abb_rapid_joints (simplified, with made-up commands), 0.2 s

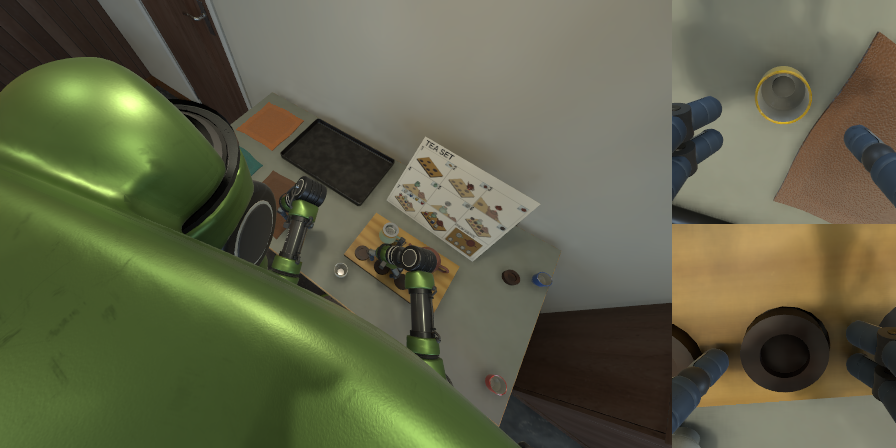R joints -33 -7 102 34 -73 119, 360 33 42, 0 0 -100, 0 -100 0, 76, tips 0 -45 145, 12 47 147, -12 48 147. L joints 21 -19 123 -41 -101 -99, 292 378 108, 0 0 -100, -36 93 0, 79, tips 0 48 145, 12 -47 147, -12 -47 147. Torso joints 689. Base. Head 37 65. Camera 80 37 892, 33 25 -91, 61 -80 0
T_ROB_R: MoveAbsJ [-33.4,-7.5,102.2,33.9,-73.2,119.5], v10, fine, tool0;
T_ROB_R: g_MoveTo 75.8;
T_ROB_R: Set_thumb [0.0,-45.1,145.4];
T_ROB_R: Set_index [11.5,47.2,146.6];
T_ROB_R: Set_middle [-11.5,48.3,146.6];
T_ROB_L: MoveAbsJ [21.1,-19.1,123.3,-40.9,-100.9,-99.3], v10, fine, tool0;
T_ROB_L: g_MoveTo 78.5;
T_ROB_L: Set_thumb [0.0,48.2,145.4];
T_ROB_L: Set_index [11.5,-47.3,146.9];
T_ROB_L: Set_middle [-11.5,-47.5,146.9];
Set_torso [689.3];
Set_base [0.0,0.0,0.0];
Set_head [37.3,65.3];

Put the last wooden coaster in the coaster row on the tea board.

T_ROB_R: MoveAbsJ [-33.4,-7.5,104.5,33.6,-75.1,120.8], v50, fine, tool0;
T_ROB_R: g_MoveTo 72.2;
T_ROB_R: Set_thumb [0.0,-45.4,145.4];
T_ROB_R: Set_index [11.5,44.4,146.6];
T_ROB_R: Set_middle [-11.5,44.0,146.6];
T_ROB_L: g_MoveTo 78.6;
T_ROB_L: Set_thumb [0.0,47.8,145.4];
T_ROB_L: Set_index [11.5,-47.1,146.9];
T_ROB_L: Set_middle [-11.5,-47.1,146.9];
Set_base [0.0,0.1,0.0];
